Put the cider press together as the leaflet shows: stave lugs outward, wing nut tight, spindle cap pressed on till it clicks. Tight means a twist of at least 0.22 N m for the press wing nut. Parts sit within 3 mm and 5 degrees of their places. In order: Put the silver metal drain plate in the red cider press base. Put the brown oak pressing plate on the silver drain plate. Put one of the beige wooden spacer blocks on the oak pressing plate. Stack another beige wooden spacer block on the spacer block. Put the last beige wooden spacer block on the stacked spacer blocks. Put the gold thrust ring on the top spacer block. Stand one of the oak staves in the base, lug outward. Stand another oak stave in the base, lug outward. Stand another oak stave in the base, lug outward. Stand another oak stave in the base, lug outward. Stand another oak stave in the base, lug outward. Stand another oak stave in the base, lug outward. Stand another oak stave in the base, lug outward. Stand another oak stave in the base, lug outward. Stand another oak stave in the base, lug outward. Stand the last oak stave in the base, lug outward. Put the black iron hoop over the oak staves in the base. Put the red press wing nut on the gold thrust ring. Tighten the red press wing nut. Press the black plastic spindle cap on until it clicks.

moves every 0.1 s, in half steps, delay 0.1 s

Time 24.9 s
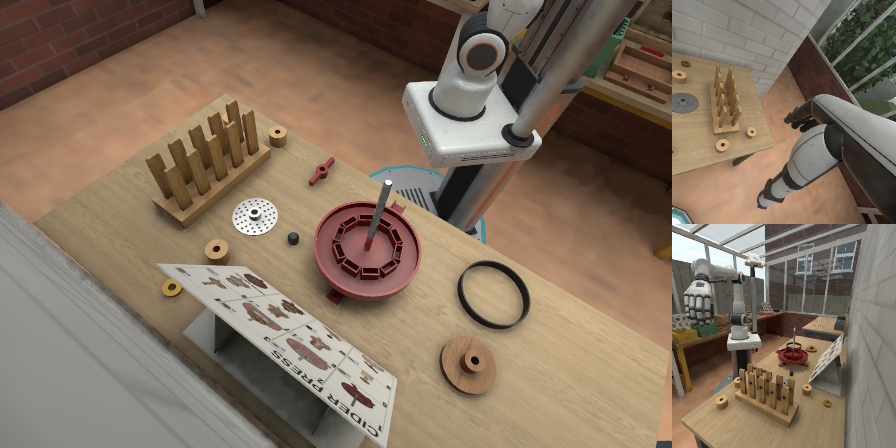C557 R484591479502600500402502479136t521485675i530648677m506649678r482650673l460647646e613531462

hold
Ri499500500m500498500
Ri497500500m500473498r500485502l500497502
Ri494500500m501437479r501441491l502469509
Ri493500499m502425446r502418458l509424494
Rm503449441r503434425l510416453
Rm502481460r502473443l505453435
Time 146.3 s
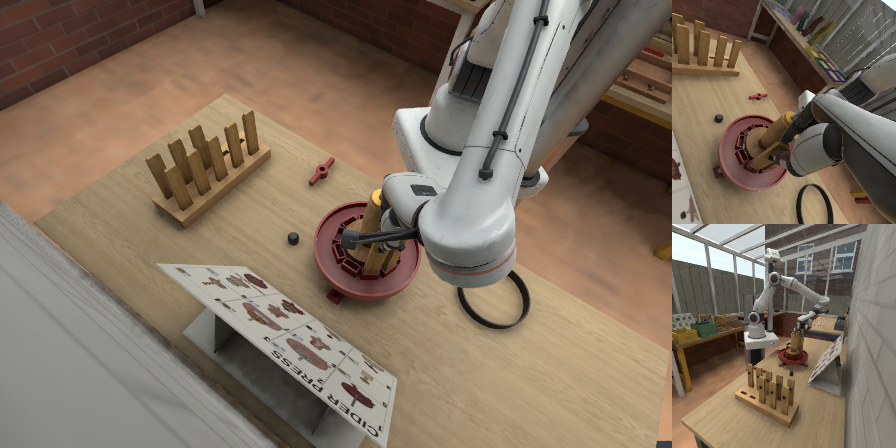C557 R534632329498600503502497600000t521554676i523581678m509564589r486561580l469559572e572534384

R500510500500500500500
R501510503
R501510503t501507498i501493498
R502510501t500501500i500499500
R502506501t500499500i500501500
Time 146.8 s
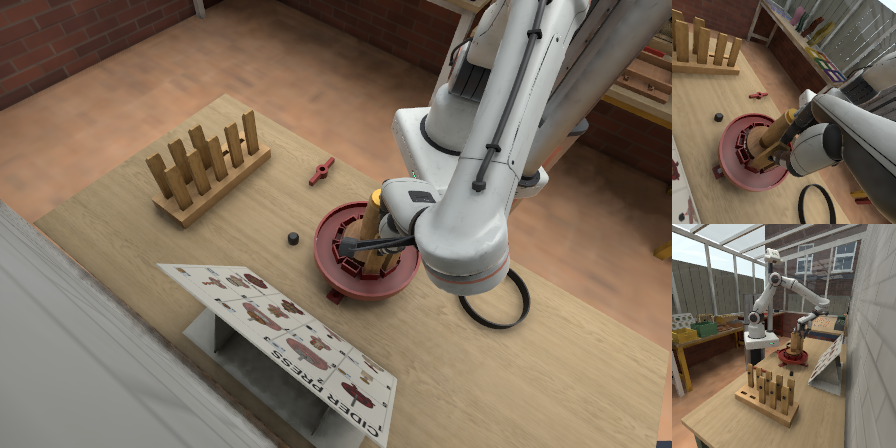C557 R534635329498600504502496600000t521553676i523581678m509564589r486561580l469559572e572535382

Rt500499500i500501500
Rt500498500i500502500
Rt500498500i499502500
Ri499502500
Rt501498500i500501500m500498504r500499502l501498503
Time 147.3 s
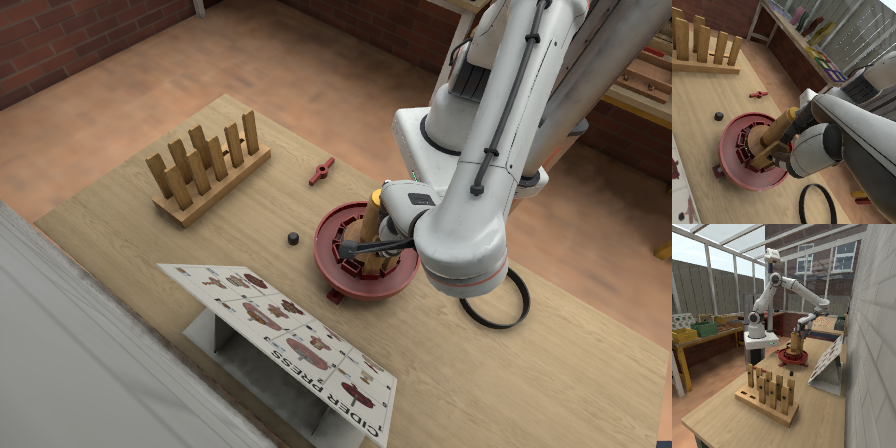C557 R534636329498600504502496600003t521550677i522584678m509564589r486561580l469559572e572535382

Rt500498500i500501500m500499506r500499505l500498505
Rt500498500m500497507r500498505l501496506
Rm500499509r500498509l501498507
Rm499501506
Rm499501506r500499506l500501504
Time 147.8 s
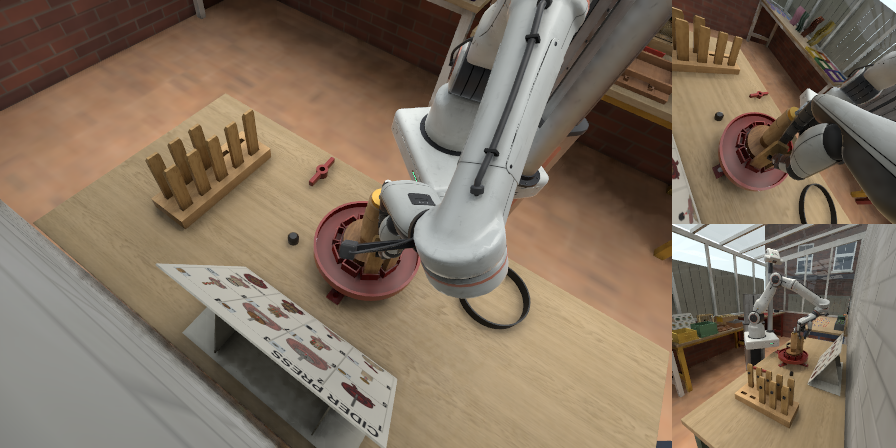C557 R534636329498600504502496600004t521548677i522585678m509561600r486558589l470555581e572535382

Rr500500503l501500502
Rm500500503r500500502l501500502
Rm500500502
Rl500500501
Ri499501500
hold
R499494502
R499472502
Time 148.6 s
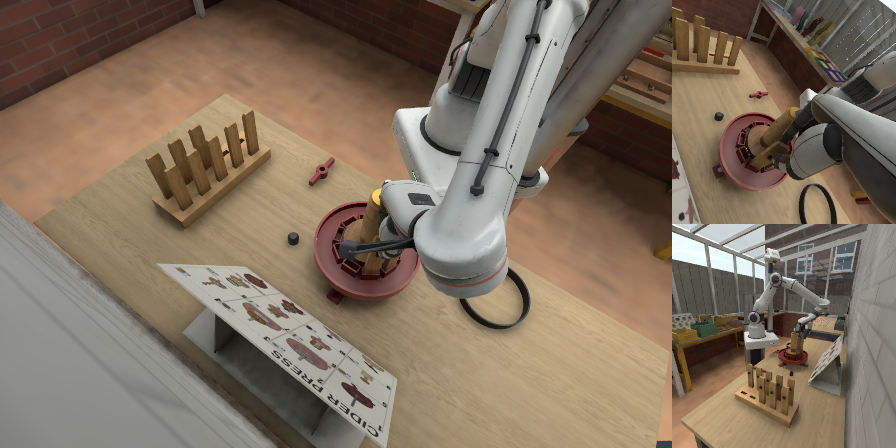C557 R534636329498600504502496600004t521548677i522585678m509562605r486557594l470555585e572535382

R497448498500504500500t500497500i499503500
R485436494503516499500t500496500i499504500
R471438490504526500500
R458450496503534499500i500502500
R451466509501536498500
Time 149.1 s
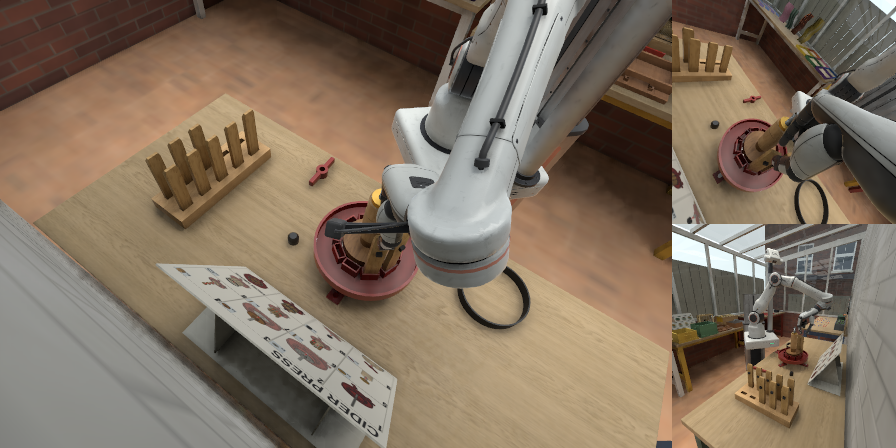C557 R531623327499600506512495599010t521544677i522588678m509562606r486557594l470555585e570535382

R446478522501538498500
R445486531498538499500
R443492538498536499500
R442494545497536501500
R441498546497536501500
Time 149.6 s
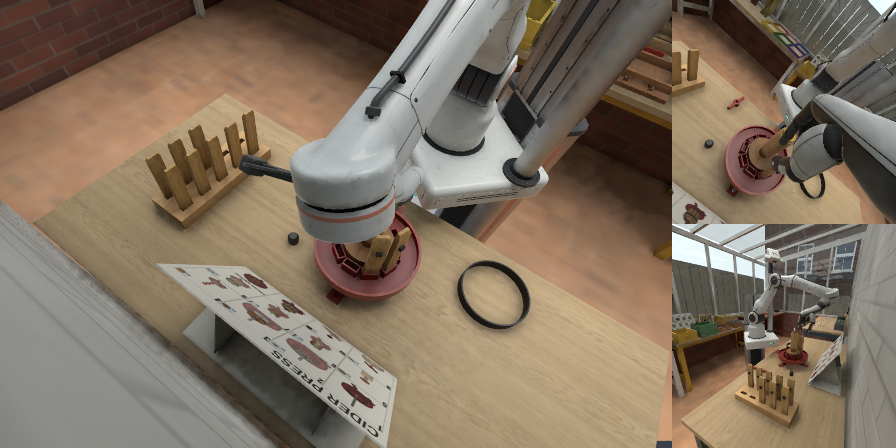C557 R516618333502600505545495589010t521544676i522589678m509562606r486557594l470555585e560538383

R439498550496536500500
R440500551496536500500
R439500553497536501500
R438502554497536501500
R437504556497536501500
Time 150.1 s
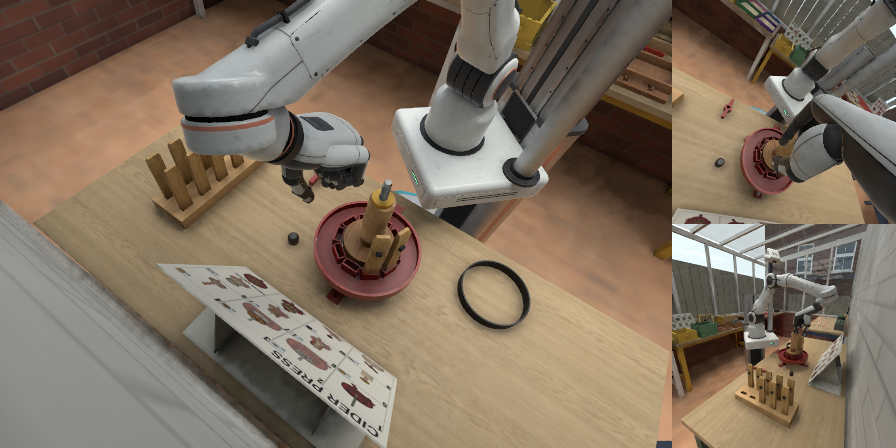C557 R498618346504600501573497568010t521544676i522589678m509562606r486557594l470555585e549539389

R437504556496536502500
R435504560496536502500
R435504560495536501500
R438506559495536501500
R437506561496536502500
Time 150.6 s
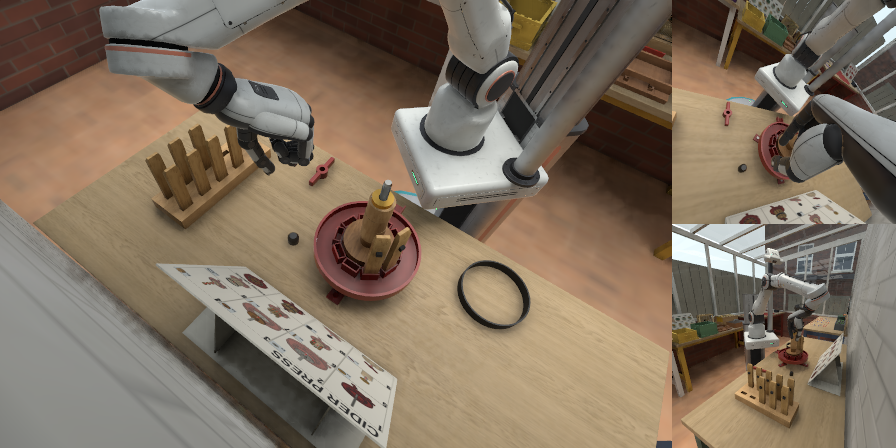C557 R480619361504600496592498540010t521544676i522589678m509562606r486557594l470555585e539543397

R436508562496536502500
R437508561496536502500
R437510561496536502500
R434510561498536503500
R435512560498536503500
